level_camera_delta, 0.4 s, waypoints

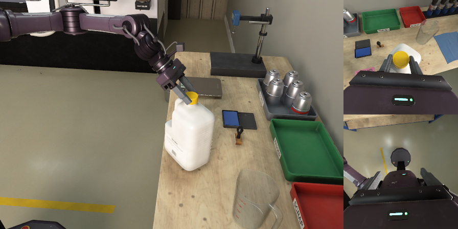R -369 134 591, 0 100 0, -7 0 -100, 110. L 76 527 784, 67 69 -26, -37 1 -93, 46. Camera 795, 2 61 79, 100 -3 0

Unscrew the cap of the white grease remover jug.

R501500500 L499506499499464502490
